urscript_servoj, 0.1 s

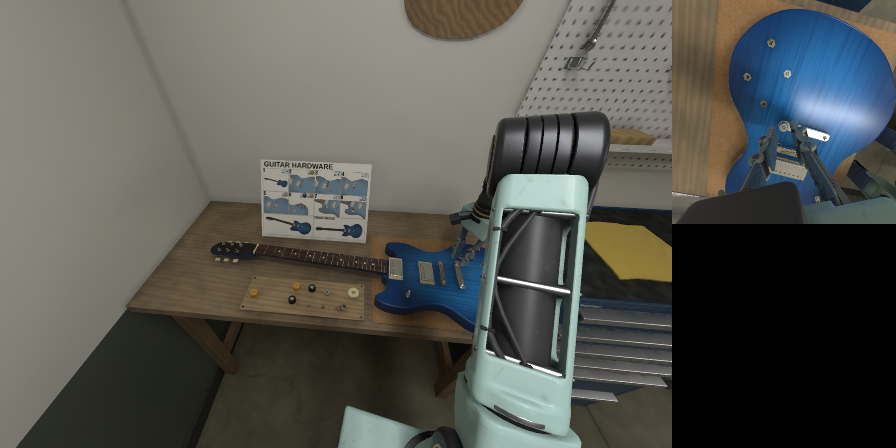R joints -3 42 -20 87 17 54 30, 580 -101 104, 0 0 -100, -79 -61 0, 23. Torso joints 424. Base. Head 15 42. Camera 1 157 687, 72 19 -67, 26 -97 0
servoj([-0.0558, 0.7396, -0.3536, 1.5109, 0.2951, 0.9482, 0.5297])
rq_move(212)
set_torso([0.424])
set_base([0.000, 0.000, 0.0000])
set_head([0.2616, 0.7332])

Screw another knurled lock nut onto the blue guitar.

servoj([-0.0588, 0.7250, -0.3550, 1.5103, 0.2885, 0.9619, 0.5269])
set_base([0.000, 0.000, -0.0004])
